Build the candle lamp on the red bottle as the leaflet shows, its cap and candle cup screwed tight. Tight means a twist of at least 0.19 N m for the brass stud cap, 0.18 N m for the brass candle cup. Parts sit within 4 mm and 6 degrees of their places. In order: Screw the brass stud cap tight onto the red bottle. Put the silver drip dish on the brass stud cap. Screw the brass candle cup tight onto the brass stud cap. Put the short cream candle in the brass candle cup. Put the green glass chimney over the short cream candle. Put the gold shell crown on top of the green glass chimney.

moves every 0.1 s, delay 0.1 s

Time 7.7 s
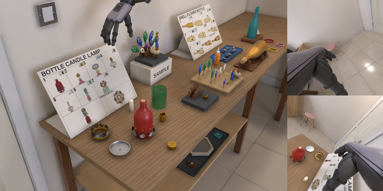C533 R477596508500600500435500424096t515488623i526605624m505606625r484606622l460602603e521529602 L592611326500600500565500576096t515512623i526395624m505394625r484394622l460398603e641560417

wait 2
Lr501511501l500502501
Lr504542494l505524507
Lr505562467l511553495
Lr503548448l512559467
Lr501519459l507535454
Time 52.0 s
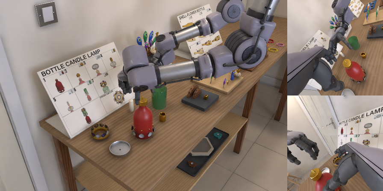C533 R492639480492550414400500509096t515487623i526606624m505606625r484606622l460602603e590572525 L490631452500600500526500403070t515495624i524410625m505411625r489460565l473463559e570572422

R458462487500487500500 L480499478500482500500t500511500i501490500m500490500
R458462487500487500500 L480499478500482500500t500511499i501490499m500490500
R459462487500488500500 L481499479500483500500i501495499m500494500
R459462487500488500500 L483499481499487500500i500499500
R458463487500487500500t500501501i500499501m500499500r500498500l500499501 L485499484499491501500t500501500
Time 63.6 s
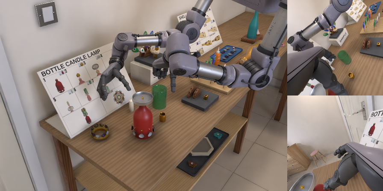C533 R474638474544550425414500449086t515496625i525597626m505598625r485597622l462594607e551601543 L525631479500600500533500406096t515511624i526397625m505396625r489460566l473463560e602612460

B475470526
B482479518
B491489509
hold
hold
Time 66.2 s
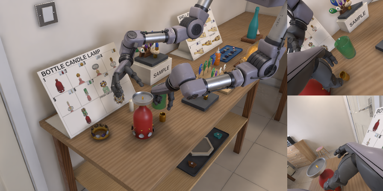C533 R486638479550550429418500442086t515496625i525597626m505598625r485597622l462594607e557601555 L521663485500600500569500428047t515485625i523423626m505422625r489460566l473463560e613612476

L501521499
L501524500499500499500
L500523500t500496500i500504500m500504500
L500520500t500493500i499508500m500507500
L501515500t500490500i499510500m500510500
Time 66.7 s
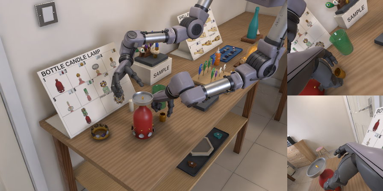C533 R486638479550550429418500442086t515496625i525597626m505598625r485597622l462594607e557601555 L521673485501600500569499428045t515484625i523424626m505423625r489460566l473463560e612611475

L501507500t500489500i499510500m500510500
Lt500489500m500505500
Lt500495500i499506500m500506500
Lt500496498i500503499m500503499
Lt501490496i499507497m500506497r500500498l500500498
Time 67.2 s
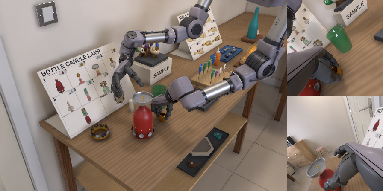C533 R486638479550550429418500442086t515496625i525597626m505598625r485597622l462594607e557601555 L521677485501600499569499428023t515472626i522435626m505434626r489460566l473463560e611611475

Lt501484495i499508497m500507497r500500497
R500507500t500496500i500504500m500504500r500504500l499505497 L500492500t501483495m500507497r500500497l500500497
R500518501t500493499i500505500m500507500r499507500l499507497 L500479500500499500500t501483495r500500497
R500526502500501500500t500493498i501505499m500508500r499507500 L499466500500496501500t502483495i499508498r500500497l500500498
R500528502i500504499r500505500l499506497 L499456500500493500500r500500497l500500498
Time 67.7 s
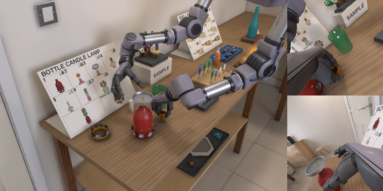C533 R486642480550550429418500442095t515492624i525601626m505602625r484602622l462596606e556600555 L521673485500600499569499428021t515472624i522436625m505435625r489460562l473463556e613612475

R503524497500501500500m500502500 L500451500501492500500r500499497l500500498
R508518489t500499500 L500449500501492500500
R513515482 L500448499500492500500i499509497m500508497r500499498l500499498
R515514478 L500449499500492499500
R515515477 L495449496500491499500r500499498l500499498
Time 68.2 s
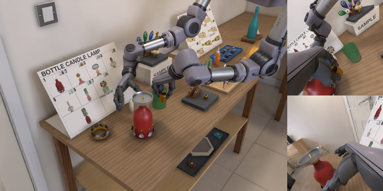C533 R489653476549550429418500443096t515487623i526605625m505606625r484607622l460602603e553598553 L521648485499600500579500439021t515471624i522436625m505435625r488459558l473462554e616612479

R515515477 L488454488500491500500
R514515479t500503501i500497501m500496500r500496500l501498501 L479462479500492500500
R512512482t500507502i499493501m500493500r501493500l501495503 L471474470500492500500r500499499l500499499
R508508489t500509501i499490501m500490500r501491500l502493503 L466485466501492500500
R503504495t500511501i499490500m500490500r501490500l501494503 L465492464501491500500
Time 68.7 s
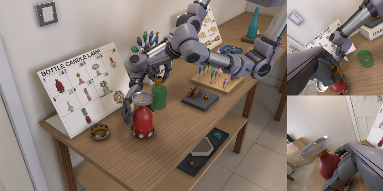C533 R497661464549550428418500443096t515491624i525601626m505602625r484602622l461599605e552594546 L513626477500600500588500452021t515472624i522436625m505435625r488458556l473461551e605609472

Rt500510500i499491500m500490500r501490500l501494502 L470500469500493500500
Rt500510500i500502500m500490500r501490500l501494503 L477506477499496500500
R501500501t500503500i500499500m500500499r500497500 L487509487
Rt500515501i499491501m500498500r500498500 L495505495
Rt501528500i499485501m500493500r500497500 L499501499500500501500
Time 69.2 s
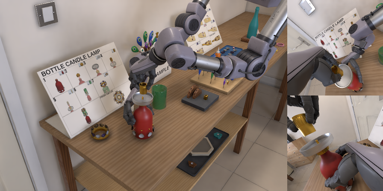C533 R498662463549550428418500443077t515502625i525594626m505593625r485590622l463589609e551593545 L499626462501600500592499461021t515472624i522436625m505435625r488457555l472460551e594604460

Rt501529499i499485501m500491500r500496500
Rt502530497i499483499m500489499r500495500
Rl500499500 L500501501
Ri499483500 L500503502
L500504502
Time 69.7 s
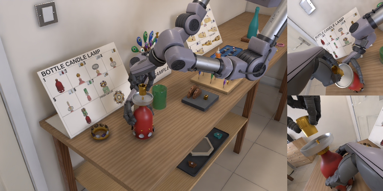C533 R498662463549550429418500443073t515504625i525592625m505593625r485590622l463588609e551593545 L498627462500600500592500461021t515472624i522436625m505435625r488457555l472460551e594604460

L500505501
L500505501
L500505501
L500505500
L500505500
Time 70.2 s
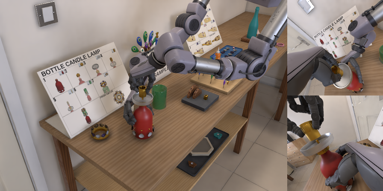C533 R498662463549550429418500443073t515504625i525592626m505593625r485590622l463588609e551593545 L498630463500600500592500461021t515472624i522436625m505435625r488457555l472460551e595604461

L500505500
L500505500
L500505500
L500505500
L500503500
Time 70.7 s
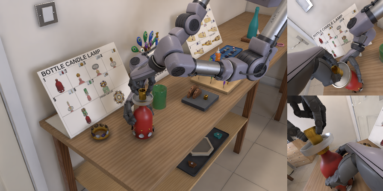C533 R498662463549550429418500443073t515504625i525592626m505593625r485590622l463588609e551593545 L498632463500600500592500461021t515472624i522436625m505435625r488457555l472460551e596604461

L500500500
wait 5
L500500500500503500500
L500500500499521500500t503487496i499507498m500506497l500499500
L500500499499541500500t502489497i500506498m500505498
L500500499500551500500t501491498i500505499m500504499
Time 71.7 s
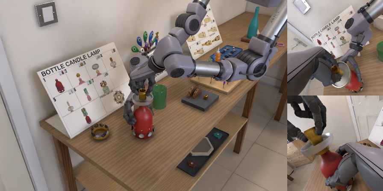C533 R498662463549550429418500443073t515504625i525592626m505593625r485590622l463588609e551593545 L498633463500600499586500450021t516472624i522436625m505435625r488457555l472460551e594603459

L500500499500553500500
L499500499500552499500
L499500499500551499500t499492498
L499500499500550499500m500503499
L499501500500547500500t499494499i500504499
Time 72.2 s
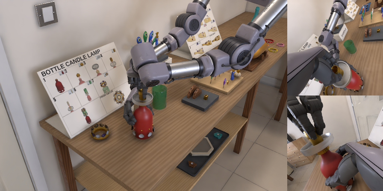C533 R498662463549550429418500443073t515504625i525592626m505593625r485590622l463588609e551593545 L498633462499600499508499400022t517472624i522435626m505435625r488457555l472460551e573586452

L500500500500530500500t500498500i500502500m500501500
L500500500500509499500t500501500i500499500m500500499
L500501501499483499500m500499500
L500501500499461500500t500501500i500499500
L502501501500449500500m500499500
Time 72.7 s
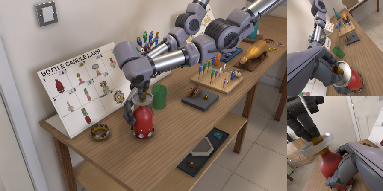C533 R498662463549550429418500443073t515504625i525592626m505593625r485590622l463588609e551593545 L498632462500600500474500403025t517473624i522433626m505434625r488457555l472460551e564576452

L501501501500445500500t500502500i500499500m500498500
L500500501500445501500t500505500i501494500m500495500r500501502l500501502
L501500501501444501500t498499500i500500499m500500501r501503511l501503509
L501500501501445501500t498497500i500503499m500502500
L500500501500446501500t499488497i499509498m500506498r500501506l500501504
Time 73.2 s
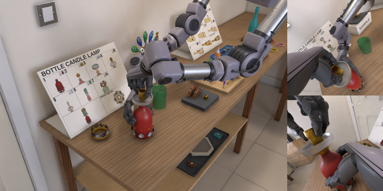C533 R498662463549550429418500443073t515504625i525592626m505593625r485590622l463588609e551593545 L498633462500600499566499425032t517477624i523430626m505430626r488459559l473461554e588599456

L500500501500462501500t500498500i500501500m500502500r500500502l500500501
L500500501500486501500t500497500i500501500m500502500
L499500500500514500500t502487497i500505499m500507498r500500498l500500499
L500501500500539500500t503479494i499509498m500510496r500500497l500500497
L500500499500552500500t502485495i500506498m500507497r500500497
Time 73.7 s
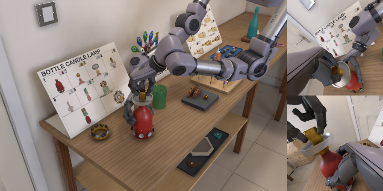C533 R498662463549550429418500443073t515504625i525592626m505593625r485590622l463588609e551593545 L498633463500600500592500460023t515472624i522434625m505434625r489460566l473463559e596604461

L500500500500554500500t501486496r500500497l500500498
L499500500500555500500r500500497l500500498
L499500500500555500500r500500497l500500498
L499499500500554500500t500486496m500506498r500500497l500500498
L499500500500551499500
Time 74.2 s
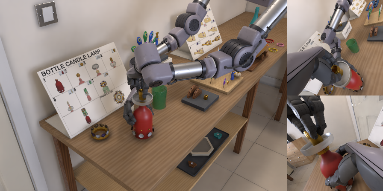C533 R498662463549550429418500443073t515504625i525592626m505593625r485590622l463588609e551593545 L498633462499600499516499401022t516471624i522435625m505435625r489460560l473462555e576589452

L500499501500540499500t500493498i500503499m500503499
Lt500501500i500501500m500501500r500500502l500500501
L501500501499491500500i500499500m500500499r500500502
L500500500499466500500m500499500
L501501500500452500500t500500499i500499500
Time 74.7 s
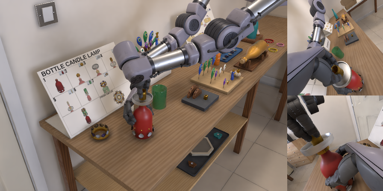C533 R498662463549550429418500443073t515504625i525592626m505593625r485590622l463588609e551593545 L498633462499600500470499405024t516473624i522434625m505434625r489460560l473463555e564575452

L501501501501447500500t500501500i500499500m500498500
L501501501501445500500t500504500i500496500m500496500
L501500501501444501500t500503500i500497500
L501500501500445501500t499501501i500502501m500503501r500500506l500500505
L500501501500446500500t499501500
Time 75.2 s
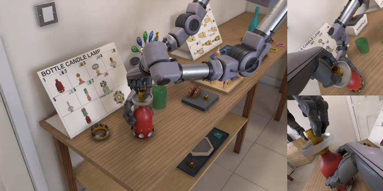C533 R498662463549550429418500443073t515504625i525592626m505593625r485590622l463588609e551593545 L498633462500600499562500422032t516476624i523430625m505430625r489460560l473462555e587598455

L499500501500456501500i500504500m500505500
L500499501500479501500t500497499m500501499
L500500500500506500500t501489498i500504499m500504498r500500499l500500499
L500501499500533500500t502481496i499508498m500508497r500500497l500500497
L500501499500549500500t502476492i499511496m500512495
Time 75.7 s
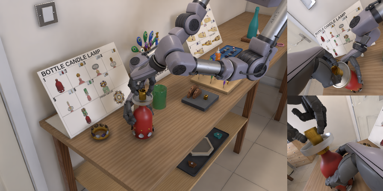C533 R498662463549550429418500443073t515504625i525592626m505593625r485590622l463588609e551593545 L498633463500600500593500464024t515473623i522434625m505434625r489460566l473462559e596605462

L500500499500554500500t501478493r500500497l500500497
L500500499500555500500t500480494i499510497m500511496r500500497
L499500499500555500500t500481494m500510496r500500497l500500498
L499500499500554500500t500482495i499508498m500509497r500500497l500500498
L499500499500552500500t500484495r500499497l500499498
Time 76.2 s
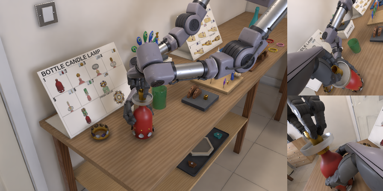C533 R498662463549550429417500443073t515504625i525592626m505593625r485590622l463588609e551593545 L498633462500600499522499403021t516471624i522436625m505435625r489460561l473462555e577590453

L499500500500544499500t500490498i500505499m500506499r500500499l500500499
L499500501500523499500t500498500i500501500m500502500r500500501l500500501
L500500501500499500500t500501500i500500499m500500499r500501502
L501501501500474500500i500500499
L501501500500455500500t499500500i500499500m500499500r500500501
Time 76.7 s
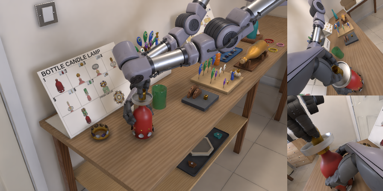C533 R497662463549550429418500443073t515504625i525592626m505593625r485590622l463588609e551593545 L498633462500600500468500405024t517472624i522434625m505434625r489460560l473462554e563574452

L501501500500447500500t500501499m500499500
L501501501500445500500t500503499i500497500m500496500
L501500501500445500500t500504500i500497500m500496500
L501500501500446501500t499500501i500501500m500502500r500500505l500500505
L500500501501444501500t499497501
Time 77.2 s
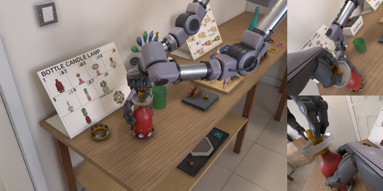C533 R498662463549550429418500443073t515504625i525592626m505593625r485590622l463588609e551593545 L498633462501600499556499417030t516476623i522431625m505430625r489460561l473462555e585597455

L500500501501451501500i500504500m500504500r500500504
L500500500500473501500i500501500m500501500l500500501
L500500500499498501500t501489497i500504499m500505498r500500499l500500499
L500501500499525500500t502479493i499509497m500510496r500500497l500500497
L500501500500545499500t502477492i499511497m500511496
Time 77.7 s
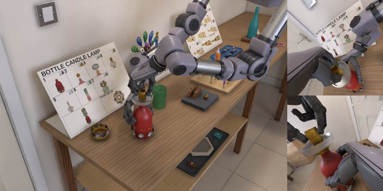C533 R498662463549550429418500443073t515504625i525592626m505593625r485590622l463588609e551593545 L498633463499600500594500466024t515472624i522434625m505434625r489460566l473462559e597605462

L499500499500554500500t501480493i499509497r500500497l500500498
L499500499500556500500t501480494i499509498r500500497l500500498
L499500499500556500500t501481494l500500498
L499500499500555500500t501482495i499508498m500509497r500500497l500500498
L499500500500553499500t500484495m500508497l500499498
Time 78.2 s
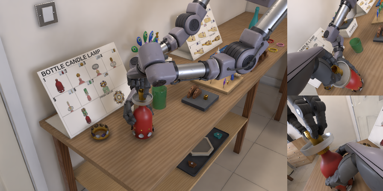C533 R498662463549550429417500443073t515504625i525592626m505593625r485590622l463588609e551593545 L498633462499600499529499404021t516471624i522435625m505435625r489460561l473462555e579591453

L499500500500550499500t500488497i500505499m500506498
L500500501500530499500t500496499i500502499m500502499r500500501l500501500
L501500501500507500500t500501500i500500499m500501500l500501501
L501500501500481500500i500499500m500499500
L500500501500459500500t499500500l500500501
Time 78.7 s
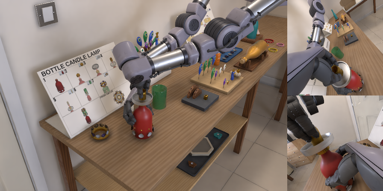C533 R498662463549550429418500443073t515504625i525592626m505593625r485590622l463588609e551593545 L498633462499600500465500406023t517472624i522434624m505434625r489460559l473462554e563573452

L501501501500448500500t499500500i500499501m500499500
Rt503529498i499483500m500489500r500495500 L501501501500446500500t500502500i500498500m500497500
L501501501500445500500t501504500i500496500m500496500
L501500501501445500500t499500500i500501500m500501500r500500506l500500505
L501500501501445501500t499496500i500504500m500504500
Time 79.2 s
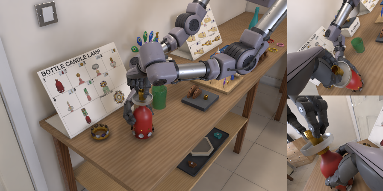C533 R498662463549550429418500443073t515504625i525592626m505593625r485590622l463588609e551593545 L498633462500600499551499414030t516475624i522431625m505431625r489460560l473462555e584596454

L500501501500447501500
L500500500500463501500t500498500i500501500m500501500
L500499500500485501500t501492498i500503499m500503499r500500499l500500499
Lt502483495i499507498m500507497r500500497l500500497
Lt502481494i499509498m500509497
